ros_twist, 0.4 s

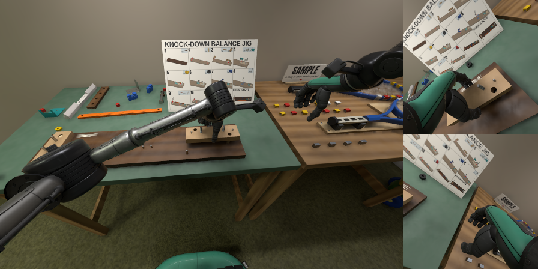R 494 -373 153, 0 0 -100, 100 -1 0, 52, tips 15 13 124, 21 80 125, 4 80 125, -12 81 122, -28 83 110. L 508 -82 63, -1 3 -100, -100 0 1, 53, tips 15 -13 124, 23 -81 125, 7 -81 125, -10 -43 56, -22 -42 51. Base. Head -5 38. Camera 147 -8 431, 69 -7 -72, -9 -100 1

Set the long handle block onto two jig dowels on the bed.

right_twist: {linear: {x: 0.000, y: 0.000, z: 0.000}, angular: {x: 0.00, y: 0.00, z: 0.00}}
right_gripper: {position: 0.052}
right_thumb: {thumb_x: 0.000, thumb_y: 0.000, thumb_z: 0.000}
right_index: {index_x: 0.000, index_y: 0.000, index_z: 0.000}
right_middle: {middle_x: 0.000, middle_y: 0.000, middle_z: 0.000}
right_ring: {ring_x: 0.000, ring_y: 0.000, ring_z: 0.000}
right_little: {little_x: 0.000, little_y: 0.000, little_z: 0.000}
left_twist: {linear: {x: -0.001, y: 0.000, z: -0.013}, angular: {x: 0.00, y: 0.00, z: 0.00}}
left_gripper: {position: 0.038}
left_thumb: {thumb_x: 0.000, thumb_y: 0.000, thumb_z: 0.000}
left_index: {index_x: 0.000, index_y: 0.000, index_z: 0.000}
left_middle: {middle_x: 0.000, middle_y: 0.000, middle_z: 0.000}
left_ring: {ring_x: 0.000, ring_y: 0.000, ring_z: 0.000}
left_little: {little_x: 0.000, little_y: 0.000, little_z: 0.000}
cmd_vel: {linear: {x: 0.000, y: 0.000}, angular: {z: 0.000}}
head: {pan: 0.00, tilt: 0.00}
